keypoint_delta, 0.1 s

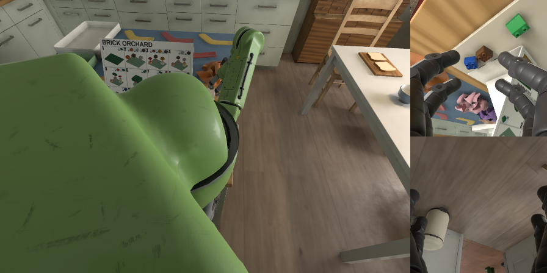R 458 689 -454, 11 98 -18, 87 0 50, 126, tips 18 -74 147, 18 74 147, -18 74 147, -18 -74 147. L 64 504 659, -27 91 32, -76 0 -64, 42, tips 18 29 147, 18 -29 147, -18 -29 147, -18 29 146. Base. Head 67 52. Camera 1513, 0 79 61, 100 0 0

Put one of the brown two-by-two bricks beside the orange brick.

R500500500500500500500499500i500500500m500500500r500500500 L485519542489498463465497496t500500500i500500500m500501500r500500500 B500500500 E500500
